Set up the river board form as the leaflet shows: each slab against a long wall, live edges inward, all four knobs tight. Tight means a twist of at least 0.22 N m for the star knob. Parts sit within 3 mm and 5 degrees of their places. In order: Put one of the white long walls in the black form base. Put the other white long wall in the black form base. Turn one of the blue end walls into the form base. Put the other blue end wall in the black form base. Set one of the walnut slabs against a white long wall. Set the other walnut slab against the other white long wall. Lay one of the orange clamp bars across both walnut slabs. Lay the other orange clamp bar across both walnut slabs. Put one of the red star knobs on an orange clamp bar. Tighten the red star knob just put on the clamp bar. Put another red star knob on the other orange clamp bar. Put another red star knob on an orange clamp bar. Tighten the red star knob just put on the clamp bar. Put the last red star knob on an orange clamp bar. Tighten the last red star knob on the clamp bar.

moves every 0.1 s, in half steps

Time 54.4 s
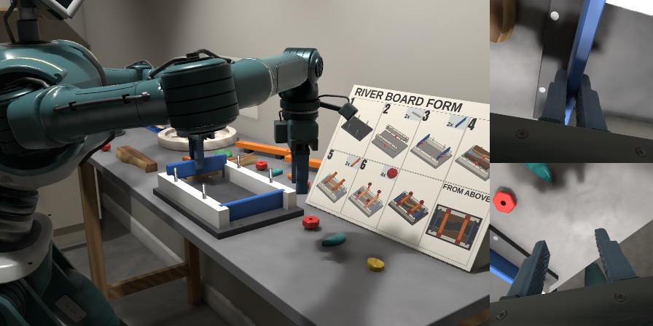C517 R521579476501600499505499400050e483524411 L467596567502600500554499416011e421548627

L498508501
L498508501
L500508500
L500508500
L502508499
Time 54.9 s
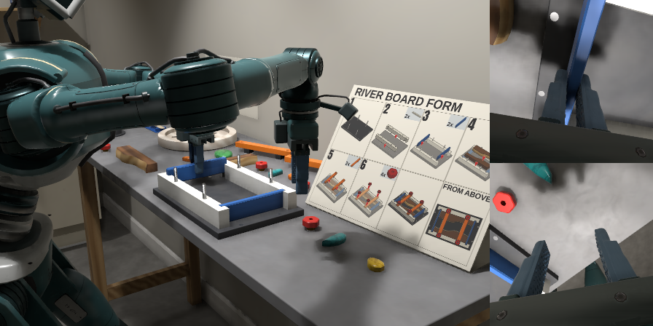C517 R521579476501600499505499400050e483524411 L467598567502600500554499416011e421549627

L502510501
L500510500
L500508500
L500508500
L500508500
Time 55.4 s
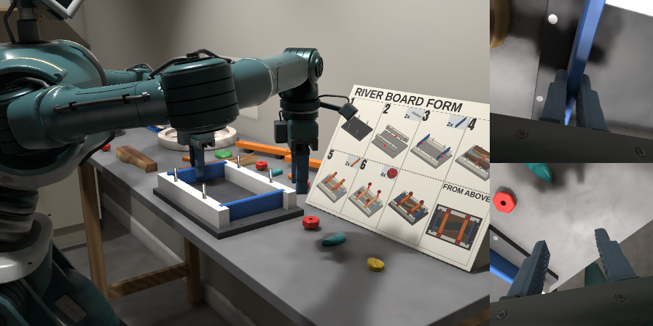C517 R521579476501600499505499400050e483524411 L467600567502600500554499416011e421550627

L498508501
L498508501
L500508500
L500510500
L500500500
